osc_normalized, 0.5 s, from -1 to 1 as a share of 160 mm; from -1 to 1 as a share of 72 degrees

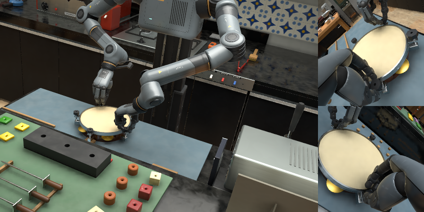R 370 -174 85, -1 1 -100, 100 -5 -1, 10, tips 17 35 122, 25 60 124, 6 64 125, -13 42 61. L 521 -2 78, -1 0 -100, 13 99 0, 15, tips 16 -28 124, 25 -66 127, 6 -52 121, -13 -41 61. Base. Camera 1590 374 815, -85 -20 -48, -30 94 14

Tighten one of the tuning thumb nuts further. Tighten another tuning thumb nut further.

[-0.003, -0.002, 0.073, 0.004, 0.004, 0.292, 0.18, 0.001, -0.053, 0.004, 0.004, 0.042, 0.007, 0.000, 0.049, -0.001, 0.002, -0.006, 0.020, -0.003, -0.001, 0.097, -0.001, -0.002, 0.092, 0.17, 0.001, 0.080, -0.001, 0.008, -0.064, -0.006, 0.000, -0.140, 0.016, 0.001, 0.006, 0.024, 0.000, 0.000, -0.001]
